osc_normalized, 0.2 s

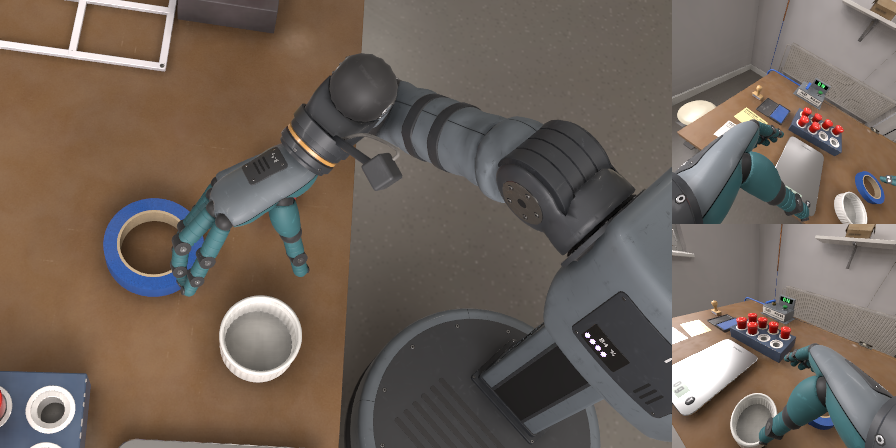R 344 -318 904, 32 39 -86, 88 -46 13, 96, tips 15 -12 123, 21 106 124, 4 106 125, -13 107 122, -28 104 102. L 492 2 1005, -20 -78 -60, -97 8 23, 96, tips 15 12 123, 21 -106 124, 4 -106 125, -13 -107 122, -28 -104 102. Camera 588 -114 1759, -37 -20 -91, -74 65 16

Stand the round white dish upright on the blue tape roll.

[-0.014, 0.049, -0.213, -0.022, 0.081, 0.185, -1.00, 0.000, 0.000, 0.000, 0.000, 0.000, 0.000, 0.000, 0.000, 0.000, 0.000, 0.000, 0.000, 0.000, 0.000, 0.000, 0.000, 0.000, 0.000, 0.000, 0.000, 0.000, -1.00, 0.000, 0.000, 0.000, 0.000, 0.000, 0.000, 0.000, 0.000, 0.000, 0.000, 0.000, 0.000, 0.000, 0.000, 0.000]
